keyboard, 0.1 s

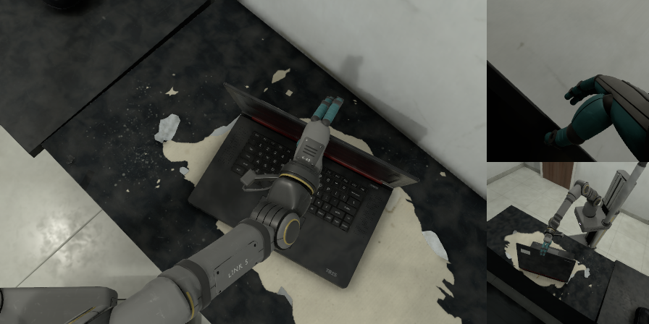R 140 753 356, 39 61 69, 30 -79 53, 59, tips 13 4 105, 18 76 106, 3 76 105. Camera 1030, 0 94 35, 100 0 0

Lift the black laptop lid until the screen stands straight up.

> d6 r3 w12 x15
